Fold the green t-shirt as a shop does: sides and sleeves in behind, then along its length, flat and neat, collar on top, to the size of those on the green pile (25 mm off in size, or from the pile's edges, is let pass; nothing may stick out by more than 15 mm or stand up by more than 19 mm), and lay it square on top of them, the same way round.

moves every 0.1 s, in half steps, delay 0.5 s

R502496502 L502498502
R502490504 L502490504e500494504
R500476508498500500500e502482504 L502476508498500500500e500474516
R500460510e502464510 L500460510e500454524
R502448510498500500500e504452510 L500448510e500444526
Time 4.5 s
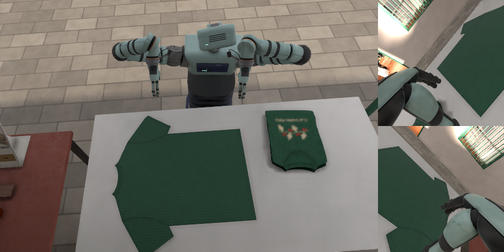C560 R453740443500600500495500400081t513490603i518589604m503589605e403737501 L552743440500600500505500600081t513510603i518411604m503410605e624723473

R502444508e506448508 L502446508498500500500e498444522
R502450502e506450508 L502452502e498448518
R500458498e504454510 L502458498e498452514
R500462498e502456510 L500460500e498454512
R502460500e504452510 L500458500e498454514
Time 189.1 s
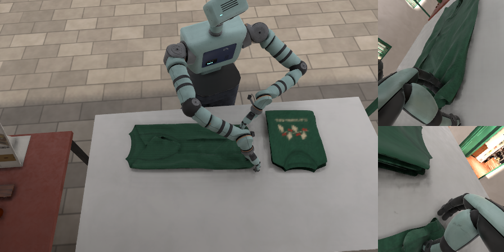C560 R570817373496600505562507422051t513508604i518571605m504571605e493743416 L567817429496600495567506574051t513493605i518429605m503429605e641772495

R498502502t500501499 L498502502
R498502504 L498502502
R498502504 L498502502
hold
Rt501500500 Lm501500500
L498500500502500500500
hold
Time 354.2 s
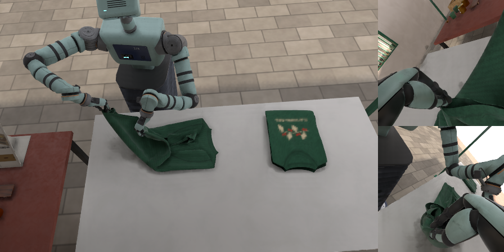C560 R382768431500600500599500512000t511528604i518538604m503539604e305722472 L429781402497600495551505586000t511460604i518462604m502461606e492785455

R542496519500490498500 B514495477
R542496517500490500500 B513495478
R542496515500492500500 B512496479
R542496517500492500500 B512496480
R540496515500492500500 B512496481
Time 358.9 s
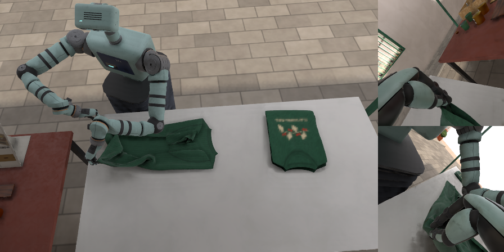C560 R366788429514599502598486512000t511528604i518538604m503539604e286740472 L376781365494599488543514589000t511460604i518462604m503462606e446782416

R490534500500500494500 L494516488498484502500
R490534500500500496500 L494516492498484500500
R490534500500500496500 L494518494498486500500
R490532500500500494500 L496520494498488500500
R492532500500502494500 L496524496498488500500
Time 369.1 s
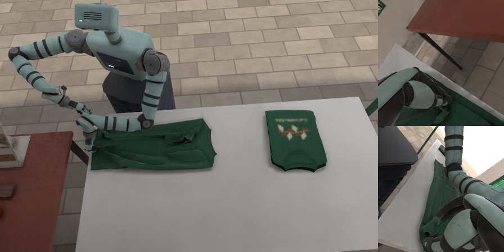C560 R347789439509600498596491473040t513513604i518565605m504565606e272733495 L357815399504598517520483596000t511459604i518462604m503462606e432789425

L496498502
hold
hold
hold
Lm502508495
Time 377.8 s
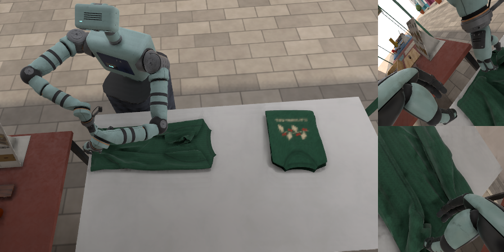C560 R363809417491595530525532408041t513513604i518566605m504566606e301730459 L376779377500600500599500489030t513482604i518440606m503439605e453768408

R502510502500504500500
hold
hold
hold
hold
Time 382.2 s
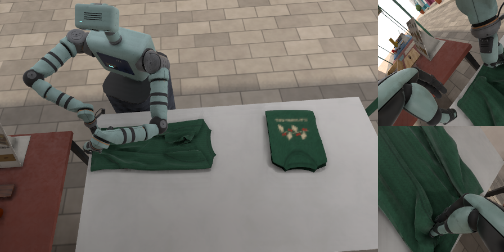C560 R363817420494595530520531407000t512531606i518543606m504542607e301735459 L376779377500600500599500489030t513482604i518440606m503439605e453768408

R492472494490504498500e492482508
R492472490492504498500
R490472488494504498500
R490476488492506500500
R490478488492506500500
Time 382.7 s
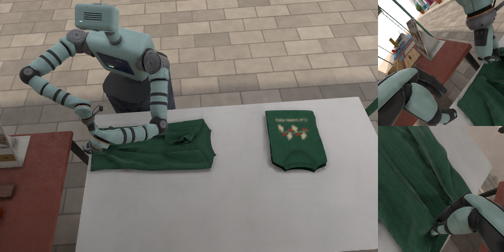C560 R362810418496597522519523405000t513533606i518543606m503541607e298732461 L376778378500600500599500489030t513482604i518440606m503439605e453768408

R494484492
hold
R500496502
hold
hold
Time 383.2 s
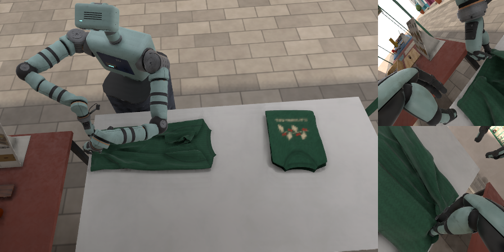C560 R359803415497599515515515402000t513533606i518543606m503541607e296728463 L376779377500600500599500489030t513482604i518440606m503439605e453768408

hold
R498494490498502498500 L512494498500502500500
R494492480496504498500 L524490494500504500500
R494494476496504500500 L528488492
R496496476496504500500 L528488494500504498500
R496496476494504500500 L528488494500506498500
R496498478494504500500 L528488492500504500500
R498504478494504498500 L528488492500504500500
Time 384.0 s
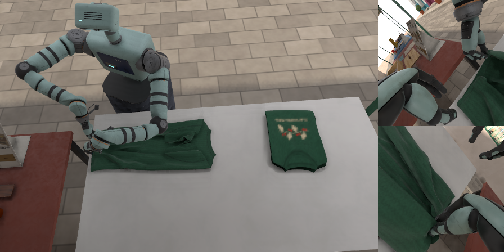C560 R358802413498599514514514402000t513533606i518543606m503541607e295727463 L377778377500600500599500489030t513482604i518440606m503439605e453768408

R500508478494504498500 L528488494500504500500
R498512478494504500500 L526488494500504500500e506498498
R498512478494504500500 L526488492500504500500
R500514482494502500500 L526488492500504500500
R500516484494500500500 L528488494498504498500
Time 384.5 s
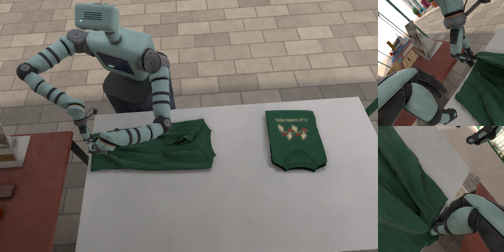C560 R357802406499600510510510401000t513533606i517543606m503541607e296728462 L385776374500600500599500485030t513482604i518440606m503439605e458766407

R500518488494500500500 L528488494498504498500
R500518488494500498500 L526488494500504500500
R500520490494500498500 L526488494500506500500
R500520490494500500500 L524490494
R500512496 L514492498500502500500
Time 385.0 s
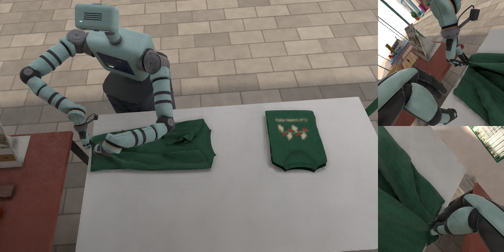C560 R357806399500600505507505400000t513533606i517543606m503541607e298733460 L392773371500600500598500481030t513482604i518440606m503439605e462764407

hold
L500496502
hold
R500498504
R500500508
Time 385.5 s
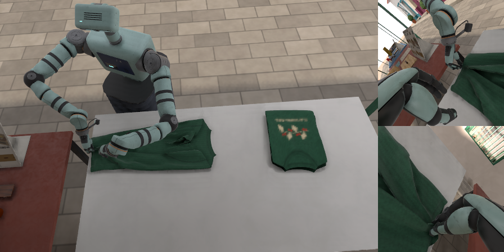C560 R357812395500600500507500400000t513533606i517543606m503541607e299739460 L400771369500600500597500477030t513482604i518440606m503439605e466761406

R500502514
R500504518
R502504518
R502502516
R502502516
R500500512
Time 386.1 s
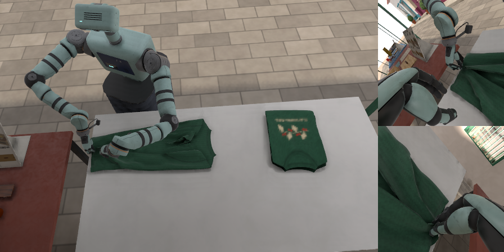C560 R357813395500600500507500400000t513533606i517543606m503541607e299740460 L400771368500600500597500476030t513482604i518440606m503439605e467761406

hold
hold
hold
hold
Rt502524491i499488495m501494496
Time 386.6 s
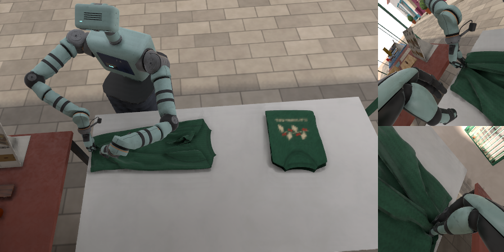C560 R358814399500600500507500400000t513533606i517543606m503541607e298741461 L400771368500600500597500476030t513482604i518440606m503439605e467761406

Rt501506497i500503499m500507499
Rt500487499i500516501m500517499
Rt500485498i500519499m500519499
Rt500480498i500519499m500517499
Rt500489499i500509499m500509500
Rt500495500i500503500
hold
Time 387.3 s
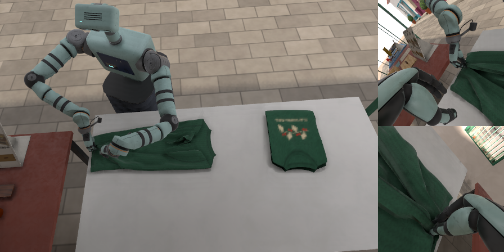C560 R358814399500600500507500400000t513533606i518545606m504544606e298741461 L400771368500600500597500476030t513482604i518440606m503439605e466761406

hold
Rt500501500m500499500
R500496500
R500492498
R500488494
R498484490e508484494
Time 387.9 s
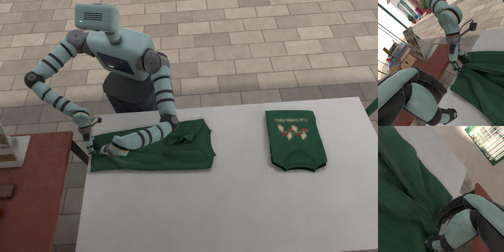C560 R358814399500600500507500400035t513516605i518563605m504563605e298741461 L400771368500600500597500476030t513482604i518440606m503439605e466761406

R498476490e508480494
R500468492
R500462494
R500456498
R502454508500494500500
R508460520502486500500
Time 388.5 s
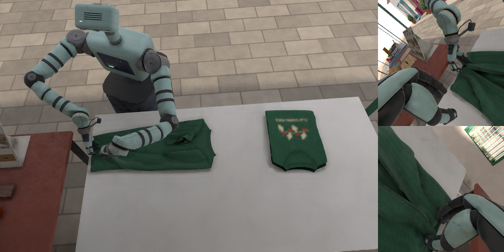C560 R358812397500600500507500400033t513516604i518563605m504562605e299739460 L400771368500600500597500476030t513482604i518440606m503439605e466761406

R510462524502482500500
R512464526500480500500
R510464526500478500500
R512464526500478500500
R510464524500480500500
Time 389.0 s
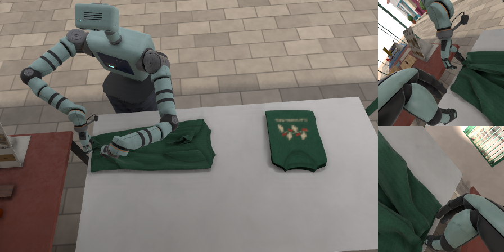C560 R358803396500600500509500400033t513516604i518563605m504562605e298732460 L400771368500600500597500476030t513482604i518440606m503439605e466761406

R512464526502480500500
R512464526502480500500
R512464526500480498500
R510464526500480500500
R510464524500480500500
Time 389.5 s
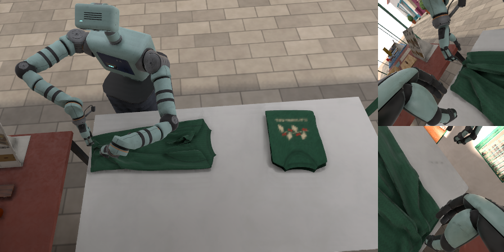C560 R361793403500600500528500404033t513516604i518563605m504562605e295726464 L400771368500600500597500476030t513482604i518440606m503439605e466761406

R508474518502486500500
hold
hold
hold
B499503502
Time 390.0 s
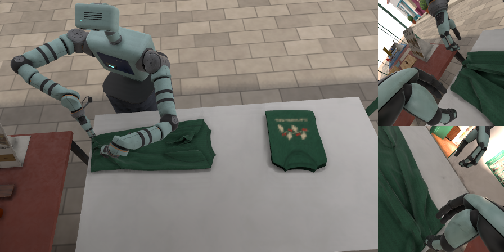C560 R364784409500600500546500411033t513516604i518563605m504562605e293720467 L400771368500600500597500476030t513482604i518440606m503439605e466761406

B497511506
B493520511
B489530517
B486539522
B484546526
